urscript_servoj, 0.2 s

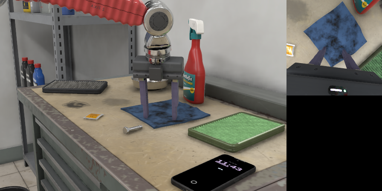R joints -68 48 58 12 69 -70, 253 710 918, -14 16 -98, 72 70 1, 70. Camera 988 189 1216, -82 52 -26, 53 85 0
servoj([-1.1840, 0.8387, 1.0073, 0.2051, 1.2099, -1.2228])
rq_move(116)

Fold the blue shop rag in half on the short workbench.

servoj([-1.1893, 0.8156, 0.9933, 0.2004, 1.2419, -1.1920])
rq_move(136)
